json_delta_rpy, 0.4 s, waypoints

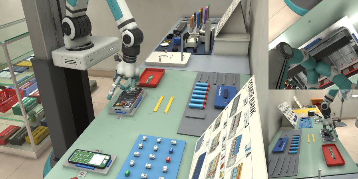R 374 -99 812, -22 -3 -97, 96 17 -22, 2, tips 0 -7 132, 101 -33 138, 7 7 134, -6 7 134, -102 -33 138. Base. Camera 972 -1015 1343, -46 77 -44, 87 48 -7

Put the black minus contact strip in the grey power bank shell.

{"arm": {"position": {"x": -0.6, "y": -0.4, "z": -5.0}, "rotation": {"roll": 0.5, "pitch": 0.1, "yaw": 0.0}, "grip": 0.00, "thumb": {"thumb_x": 0.0, "thumb_y": 2.0, "thumb_z": -1.5}, "index": {"index_x": 0.1, "index_y": -0.1, "index_z": -0.1}, "middle": {"middle_x": -3.0, "middle_y": -1.9, "middle_z": -2.3}, "ring": {"ring_x": 3.3, "ring_y": -1.9, "ring_z": -2.9}, "little": {"little_x": -0.1, "little_y": 0.1, "little_z": -0.1}}}
